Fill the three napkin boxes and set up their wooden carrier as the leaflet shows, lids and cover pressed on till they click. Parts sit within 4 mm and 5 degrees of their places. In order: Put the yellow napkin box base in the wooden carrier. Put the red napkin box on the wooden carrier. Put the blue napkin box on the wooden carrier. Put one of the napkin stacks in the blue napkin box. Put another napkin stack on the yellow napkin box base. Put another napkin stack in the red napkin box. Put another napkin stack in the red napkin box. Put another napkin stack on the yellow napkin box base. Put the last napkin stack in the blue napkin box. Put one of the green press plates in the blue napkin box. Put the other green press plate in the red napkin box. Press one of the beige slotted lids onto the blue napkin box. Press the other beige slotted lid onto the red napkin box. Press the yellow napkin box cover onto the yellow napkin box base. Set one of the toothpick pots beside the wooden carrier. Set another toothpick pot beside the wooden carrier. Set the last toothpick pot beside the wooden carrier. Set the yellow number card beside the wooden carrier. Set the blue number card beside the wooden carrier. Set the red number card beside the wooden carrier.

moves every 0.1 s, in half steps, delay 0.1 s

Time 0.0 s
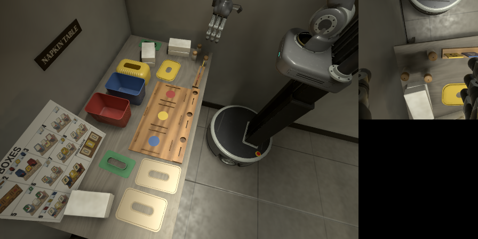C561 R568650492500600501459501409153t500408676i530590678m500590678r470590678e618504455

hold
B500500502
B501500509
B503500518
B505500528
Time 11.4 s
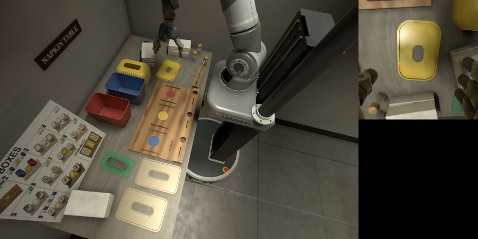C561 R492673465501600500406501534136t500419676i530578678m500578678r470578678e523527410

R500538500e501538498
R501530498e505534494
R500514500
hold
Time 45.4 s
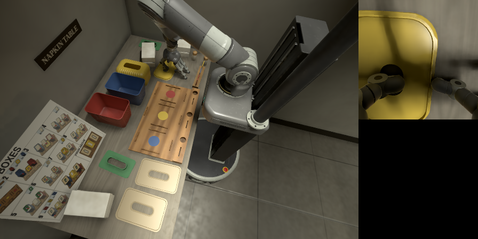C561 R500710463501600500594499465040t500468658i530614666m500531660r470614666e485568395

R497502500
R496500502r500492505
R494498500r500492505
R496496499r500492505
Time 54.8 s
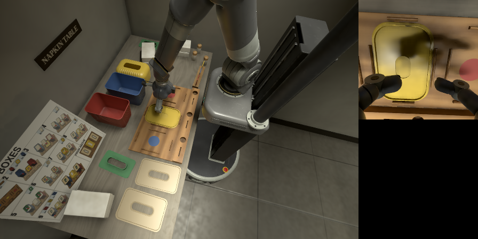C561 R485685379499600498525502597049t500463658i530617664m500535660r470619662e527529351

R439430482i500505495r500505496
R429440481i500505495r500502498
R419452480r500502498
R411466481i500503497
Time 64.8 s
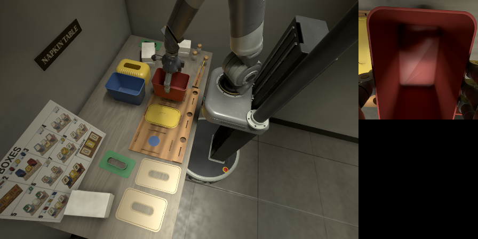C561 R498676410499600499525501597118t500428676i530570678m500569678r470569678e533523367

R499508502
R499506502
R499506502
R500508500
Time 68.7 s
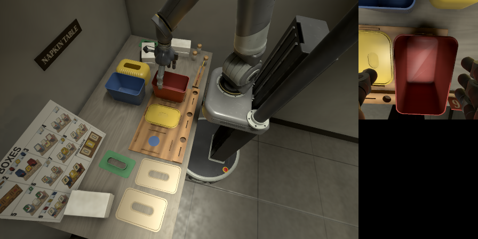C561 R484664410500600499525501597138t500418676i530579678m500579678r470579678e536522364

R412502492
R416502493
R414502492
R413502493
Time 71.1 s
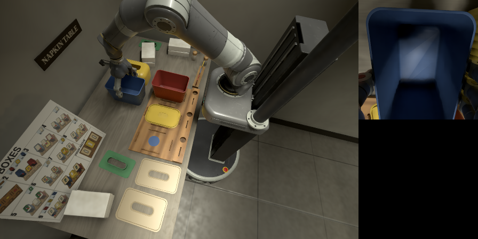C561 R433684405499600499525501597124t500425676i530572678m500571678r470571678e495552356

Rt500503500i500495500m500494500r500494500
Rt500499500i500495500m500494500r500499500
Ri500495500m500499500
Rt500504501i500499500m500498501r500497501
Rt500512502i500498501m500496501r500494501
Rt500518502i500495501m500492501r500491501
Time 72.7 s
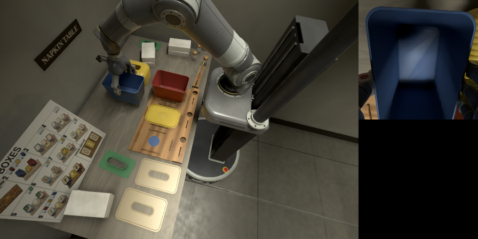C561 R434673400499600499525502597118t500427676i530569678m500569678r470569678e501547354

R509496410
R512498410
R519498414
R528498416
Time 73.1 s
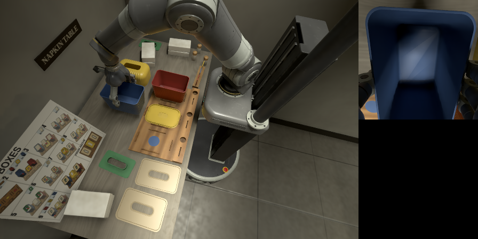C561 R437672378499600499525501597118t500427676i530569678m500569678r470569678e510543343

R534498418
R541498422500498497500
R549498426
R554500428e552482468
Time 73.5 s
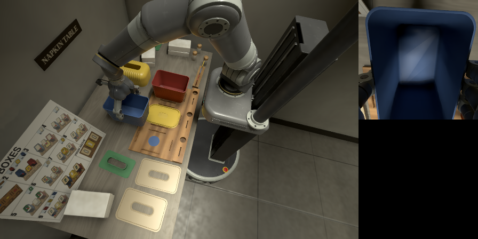C561 R446672361500600499525501597118t500427676i530569678m500569678r470569678e520539336

R560500433
R563500436
R564500439
R565498440
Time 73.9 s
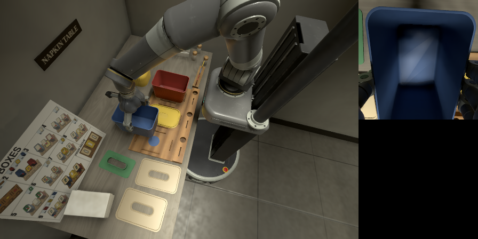C561 R460672346500600499525501597118t500427676i530569678m500569678r470569678e532535331

R567498439
R564500439
R552506450
R539510465
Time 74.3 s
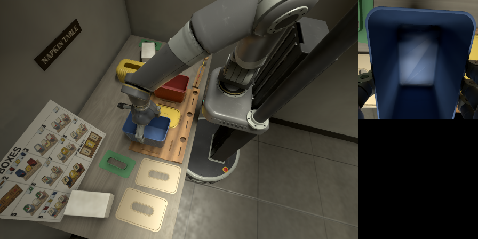C561 R474673333500600499525501597118t500427676i530569678m500569678r470569678e543531329

R521514481
R508518494
R501512498
hold
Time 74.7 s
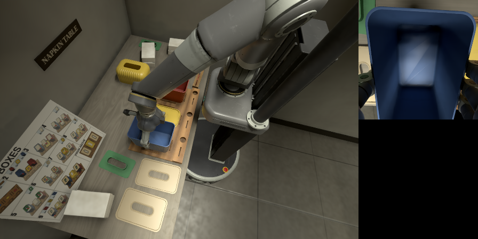C561 R477676330500600499525501597118t500427676i530569678m500569678r470569678e543532328

hold
hold
R499500502
R499504502
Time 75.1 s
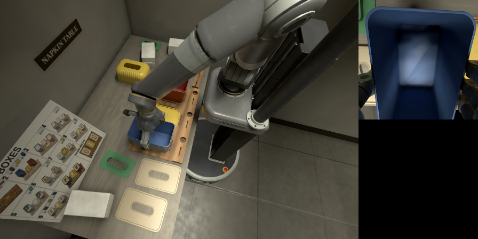C561 R477676331500600499524501597118t500427676i530569678m500569678r470569678e543532327

R500506503
R502506501
R500508500
R500510500
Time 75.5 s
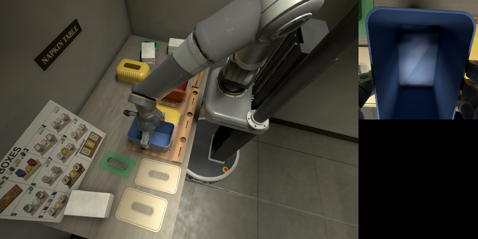C561 R477678331500600499524501597118t500427676i530569678m500569678r470569678e542533327

R500510500
R502508501
R500508503
R500508500
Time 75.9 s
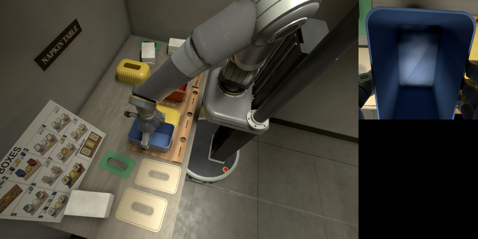C561 R477680331500600499525501597118t500427676i530569678m500569678r470569678e540534326

R500508500
R500498500
hold
hold
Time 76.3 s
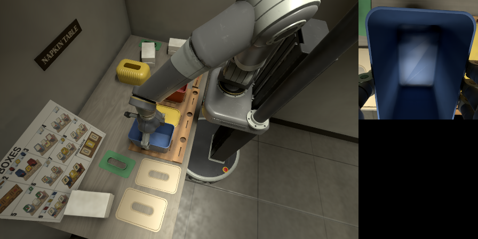C561 R476680331500600499524501597118t500427676i530569678m500569678r470569678e540534325

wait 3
R500500500t500513502i500492501m500491501r500490501
Rt500505501i500497500m500496500r500496500
Rt500499500i500501500m500501500r500501500
Rt500498500i500502500m500502500r500502500
Rt500497500i500503500m500503500r500503500
Rt500497500i500504500m500504500r500504500
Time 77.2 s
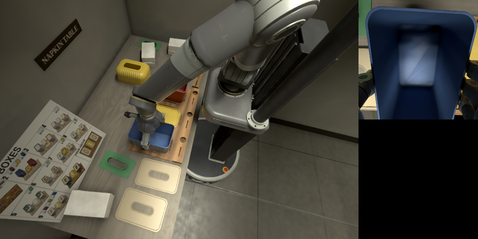C561 R476681331500600499524501597124t500424676i530571678m500571678r470571678e540534326

Rt500494500i500507500m500508500r500508500
Rt500494500i500506500
Rt500497500i500504500
hold
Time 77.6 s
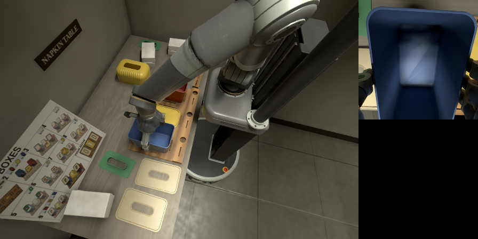C561 R476681331500600499524501597137t500419675i530578678m500579678r470579678e540534326

hold
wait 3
R500486500
R500470500
R503452500
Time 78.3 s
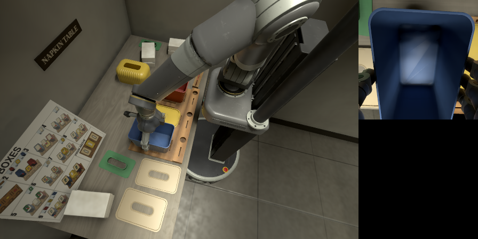C561 R476677331500600499524501597137t500419675i530579678m500579678r470579678e542533327

R500440497t500507500i500496500m500495500r500495500
R481440479t500515500i500489500m500488500r500487500
R463450457500498500500i500489500m500488500r500488500
R449474437500496500500i500490500m500495500r500495500
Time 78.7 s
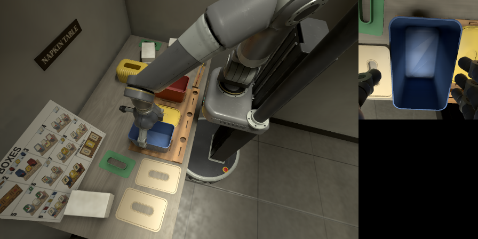C561 R473665326500600498524502597116t500430675i530569678m500569678r470568678e547529330

R439498426501494498500i500495500m500495500r500495500
R436508424500494500500t500495501i500501500m500498500r500498500
R436508424499496502500t500499501i500497500m500494500r500494500
R436504424499496502500t500503500i500498500m500498500r500498500
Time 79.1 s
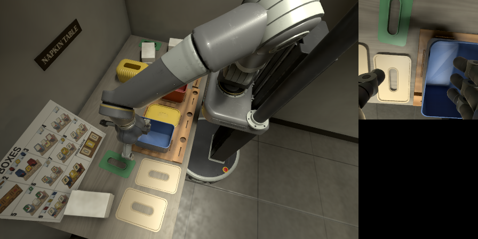C561 R459665309500600499520501598112t500429676i530566678m500565678r470564678e540539319

R436506424499494502500t500506500i500497500m500497500r500497500
R436508424499494502500t500503499i500499500m500501500r500501500
R438506422499494502500t500503500i500498500m500498500r500498500
R438506422499494502500t500501500i500501500m500501500r500501500
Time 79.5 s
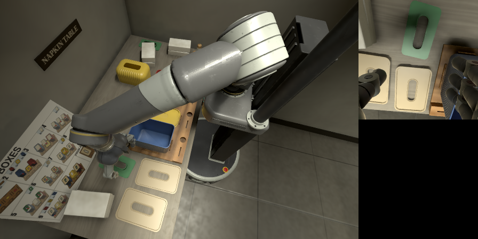C561 R445666292500600500516500599105t500434676i530563678m500563678r470563678e530551311

R436506421i500501500
R435506422496496502500i500501500
R436508424496494502500
R440506429499494502500
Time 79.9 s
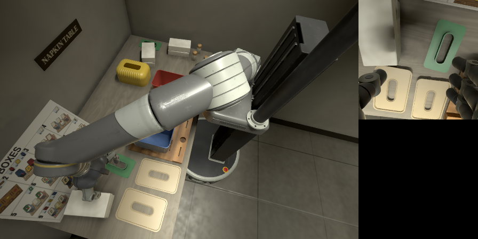C561 R431668275500600500512500599106t500435676i530564678m500563678r470563678e519566306

R445506432499496502500
R453510441497496503500
R460514452496496502500
R464516459
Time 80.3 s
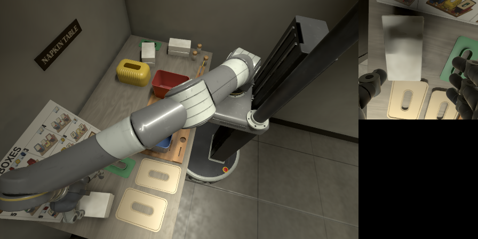C561 R422670262500600500509500600106t500435676i530564678m500563678r470563678e509580305

R471528467497498500500
R479542479499498502500
R488544490
R494532495
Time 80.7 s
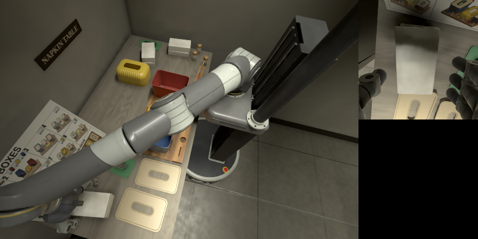C561 R416677256500600500508500600106t500435676i530564678m500563678r470563678e499597308

R496518499
hold
hold
hold
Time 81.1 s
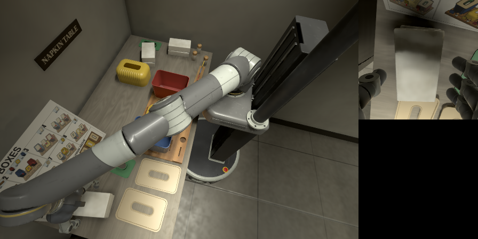C561 R416681256500600499508501600106t500435676i530564678m500563678r470563678e498601309

R502500501
R502508501
R501514498
R501524498
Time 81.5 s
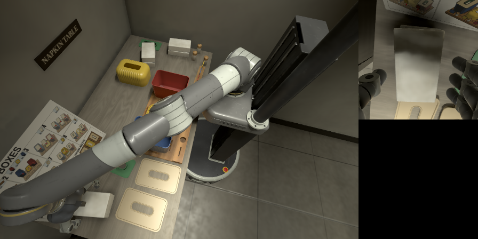C561 R416682256500600499508501600106t500435676i530564678m500563678r470563678e498601309

R500530500
R503530500
R501524498
R501518498
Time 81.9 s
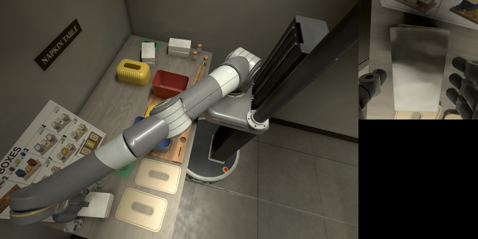C561 R416689255500600499508501600106t500435676i530564678m500563678r470563678e498604308

R500512500
hold
hold
hold
hold
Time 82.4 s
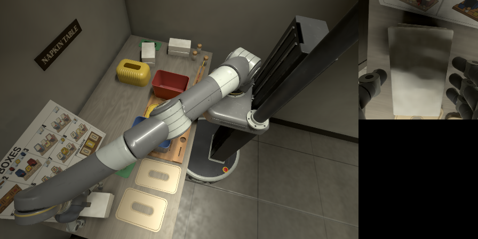C561 R416690255500600499508501600106t500435676i530564678m500563678r470563678e498605308

Rt500504500i500496500m500495500r500495500
Rt500505500i500495500r500494500
Rm500494500r500494500
Ri500495500m500494500r500494500
Rt500502500i500495500m500495500r500494500
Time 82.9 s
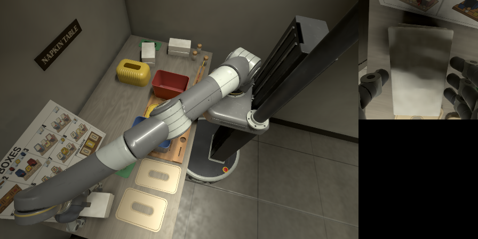C561 R416690255500600499508501600096t500439676i530559678m500558678r470557678e498605308

Rt500502500i500495500m500495500r500495500
Rt500503500i500495500m500495500r500495500
Rt500504500i500495500m500495500r500495500
Rt500504500i500495500m500495500r500495500
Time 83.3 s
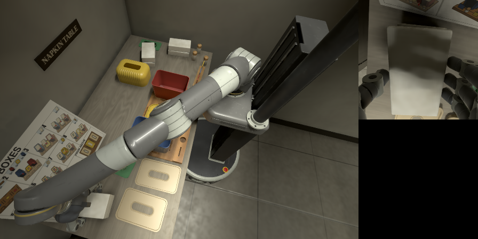C561 R416690255500600499508501600089t500440676i530553678m500552678r470552678e498605308

Rt500499500i500495500m500500501r500500501
Rt500503500i500499500m500499500r500499500
Rt500508500i500498500m500497500r500497500
Rt500512500i500496500m500495500r500494500
Rm500495500
Rt500511500i500495500m500494500
Rr500494499
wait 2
R500486500
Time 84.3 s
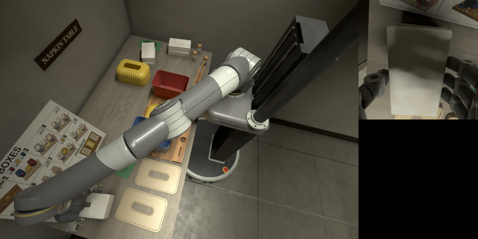C561 R416690255500600499508501600086t500442676i530551678m500551678r470550678e498605308

R502470501
R505452504
R508442509
R517444520
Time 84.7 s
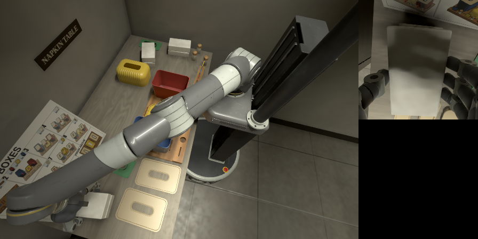C561 R417681256500600499508501600086t500442676i530551678m500551678r470550678e501597307

R526454534e547416482
R534458540
R539466550
R547474559
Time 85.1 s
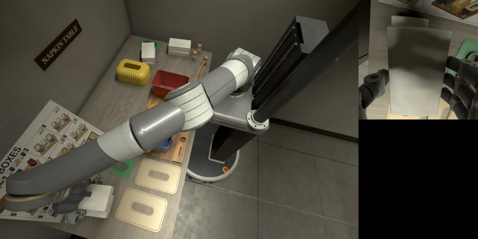C561 R423673263499600498508502600086t500442676i530551678m500551678r470550678e509582305

R554476566
R558474571
R559474575501500498500
R558474577
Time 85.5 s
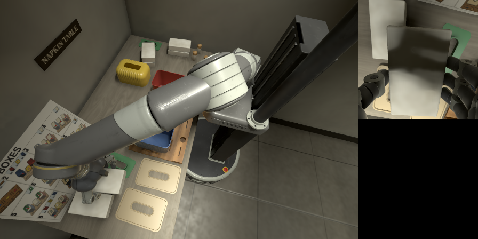C561 R436667281499600498508502600086t500442676i530551678m500551678r470550678e524558308

R558476574e550438525
R558478574
R558480574503502500500
R558482577501506498500
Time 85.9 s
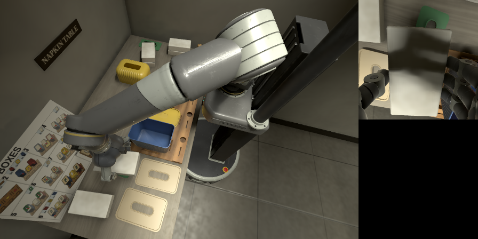C561 R449662297499600498508502600086t500442676i530551678m500551678r470550678e535544316

R561484576501508498500
R558488577503508500500
R559494575503510497500
R558498577503512497500
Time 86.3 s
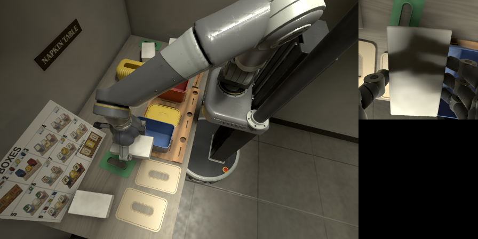C561 R463660314499600498515502599086t500442676i530551678m500551678r470550678e544533326

R554500576503512500500
R552500569501512498500
R542512552501510498500
R526528534
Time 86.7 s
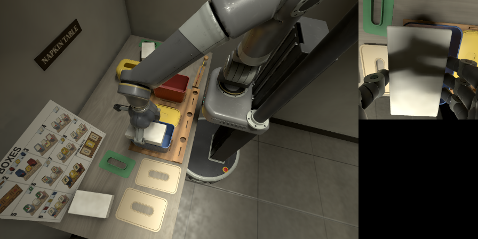C561 R475661329499600498523502597086t500442676i530551678m500551678r470550678e549526336

R512534516503502500500
R503530505
R500516500
R499504502
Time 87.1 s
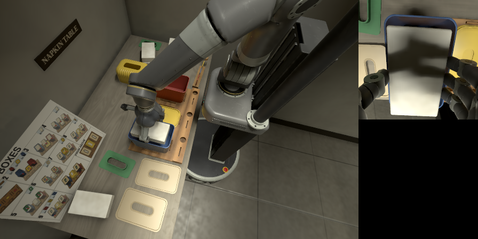C561 R476668331500600499524501597086t500442676i530551678m500551678r470550678e547528334

R500500500
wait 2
R500500500
R500504500
R502508501
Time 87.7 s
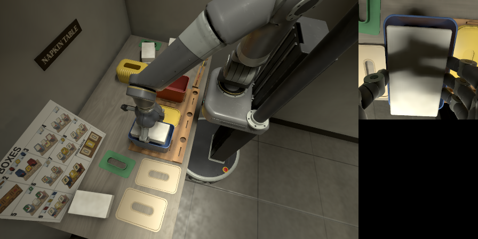C561 R476668331500600499524501597086t500442676i530551678m500551678r470550678e547528333

R503508500
R503508500
R503508500
R502506501
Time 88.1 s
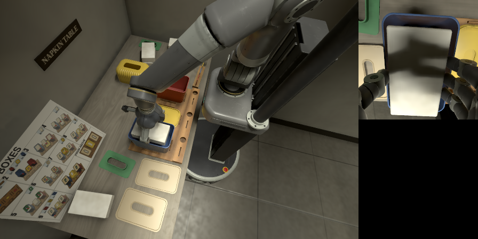C561 R477670331500600499524501597086t500442676i530551678m500551678r470550678e546529332

hold
R502500501
R500500500
R500500500500498500500
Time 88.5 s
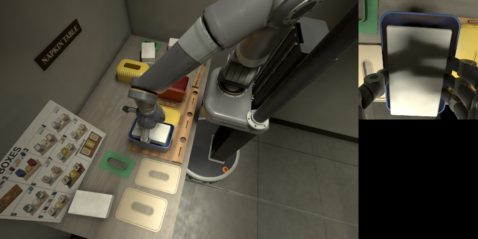C561 R477671331500600499524501597086t500442676i530551678m500551678r470550678e546529332

hold
Rt500510499i500495499r500495500
R500500500t500504500i500498500m500498500r500498500
Rt500499500i500501500m500501500r500501500
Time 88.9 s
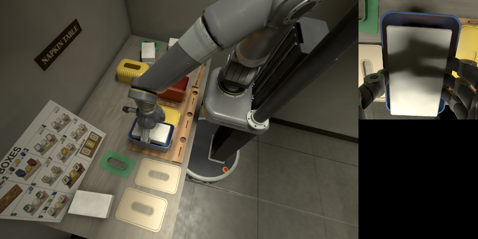C561 R477671331500600499524501597086t500441676i530551678m500551678r470551678e546529332

Rt500498500i500502500m500502500r500502500
Rt500497500i500503500m500503500r500503500
Rt500496500i500504500m500504500r500504500
Rt500493500i500509500m500510500r500510500
Rt500497500i500508500
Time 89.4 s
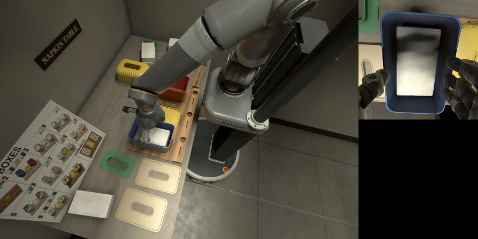C561 R477671331500600499523501597094t500438676i530555678m500555678r470554678e546529332

hold
hold
hold
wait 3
R498498490e502504491
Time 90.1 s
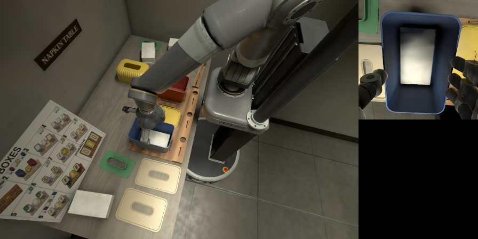C561 R477671331500600499523501597104t500435676i530562678m500562678r470562678e546529332

R494496479
R491496468
R487498460
R485504453
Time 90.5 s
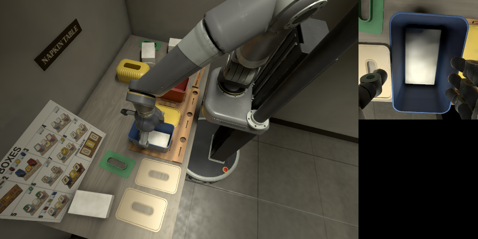C561 R475670325500600499524501597104t500435676i530562678m500562678r470562678e546531328

R487516451
R492534467
R496550486
R498556496
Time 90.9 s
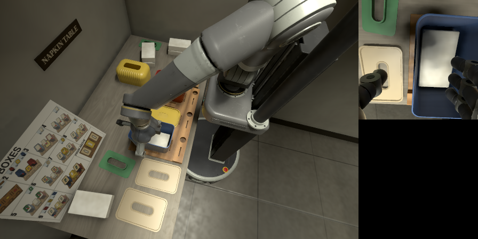C561 R473676317500600500523500597104t500435676i530562678m500562678r470562678e543536321

R498556499
R499548502
R500538503
R502526501
